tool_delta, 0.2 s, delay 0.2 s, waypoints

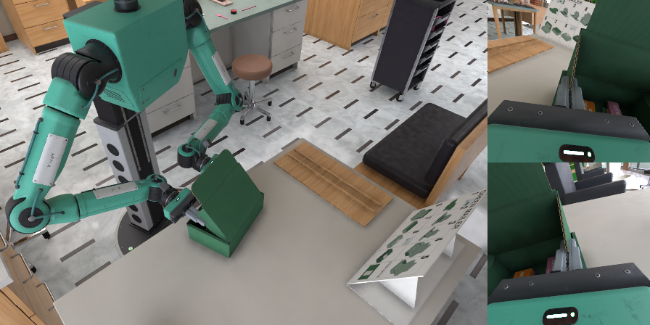R -125 905 669, 82 15 -55, -57 8 -82, 2. L -21 904 852, 90 15 -42, -41 -7 -91, 2. Base. Camera 1014, 0 69 72, 100 -1 0

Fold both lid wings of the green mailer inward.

R496501499501502499522 L496498500499503501498 B499500500
